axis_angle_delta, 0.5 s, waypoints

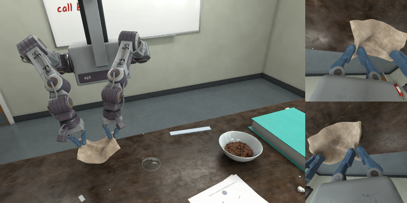R 471 -132 107, 0 15 -99, 0 -99 -15, 3. L 466 -10 106, 0 -15 -99, 0 -99 15, 4. Base. Camera 1127 6 601, -85 21 -48, 27 96 -6

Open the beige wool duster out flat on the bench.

right position: 1.6 -4.0 -5.6; rotation: -1.00 0.02 0.02 4.6; gripper: 0.0
left position: 1.6 -2.6 -5.7; rotation: -0.99 0.10 -0.05 3.8; gripper: 0.6
base: 0.0 0.0 0.0
